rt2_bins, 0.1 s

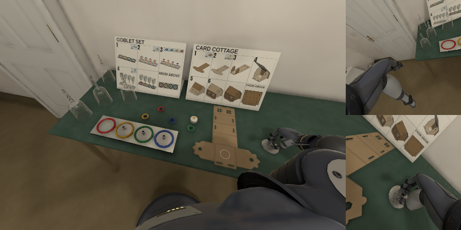R 206 -538 24, 0 0 -100, 89 -46 0, 6, tips 15 37 122, 24 59 125, 6 58 124, -10 40 63, -21 39 57. L 379 478 314, 0 0 -100, -100 0 0, 96, tips 15 12 123, 21 -106 124, 4 -106 125, -13 -107 122, -28 -104 102. Base. Head -20 51. Camera 121 -26 558, 59 -21 -78, -34 -94 0

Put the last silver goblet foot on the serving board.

0 128 128 132 128 128 128 255 128 127 129 128 128 128 128 128 128 128 128 127 128 129 127 128 128 128 128 128 128 0 128 128 128 128 128 128 128 128 128 128 128 128 128 128 128 128 128 128 128 128
